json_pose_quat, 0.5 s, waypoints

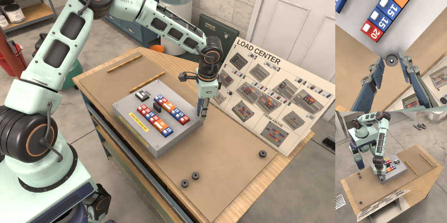R 564 -70 96, 0 0 -100, 59 81 0, 35. Base. Camera 80 -432 774, 43 50 -75, 75 -66 -1
{"arm": {"position": [0.564, -0.070, 0.096], "rotation": [0.001, -0.308, -0.951, -0.002], "gripper": 0.035}, "base": [0.000, 0.000, 0.000]}

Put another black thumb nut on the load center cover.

{"arm": {"position": [0.564, -0.068, 0.096], "rotation": [0.001, -0.307, -0.952, 0.001], "gripper": 0.037}}
